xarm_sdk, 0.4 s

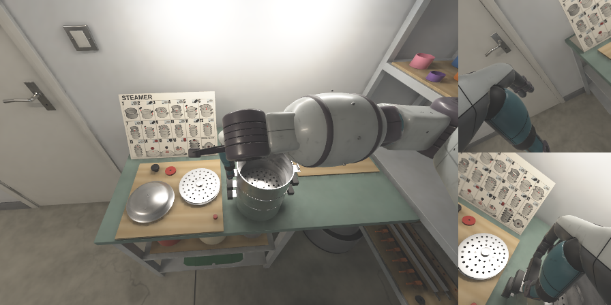R 545 -60 234, 0 0 -100, 100 -6 0, 29, tips 21 23 153, 22 89 154, 9 55 79. L 499 665 262, 0 0 -100, -100 0 0, 119, tips 21 14 152, 30 -130 154, 6 -130 154. Base. Head -8 47. Camera 185 -10 682, 67 -10 -73, -14 -99 0
right.set_servo_cartesian([545.3, -60.5, 233.6, -179.9, 0.0, 86.5])
right.set_gripper_position(204)
right.move_thumb(21.5, 23.3, 153.3)
right.move_index(22.0, 89.3, 154.4)
right.move_middle(8.8, 55.2, 78.8)
left.set_servo_cartesian([498.5, 665.4, 262.0, 179.9, 0.0, -90.0])
left.set_gripper_position(850)
left.move_thumb(21.4, 13.5, 151.9)
left.move_index(29.9, -129.6, 153.6)
left.move_middle(5.8, -130.1, 154.5)
base.move(0.0, 0.0, 0.0)
head.move(-8.0, 47.0)

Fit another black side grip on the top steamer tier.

right.set_servo_cartesian([545.9, -60.9, 221.7, -180.0, -0.1, 86.6])
right.set_gripper_position(95)
right.move_thumb(23.5, 48.1, 148.2)
right.move_index(25.2, 66.7, 148.8)
right.move_middle(8.8, 55.2, 78.7)
left.set_servo_cartesian([498.4, 664.4, 263.0, 180.0, 0.0, -90.0])
base.move(-0.2, 0.1, 0.0)
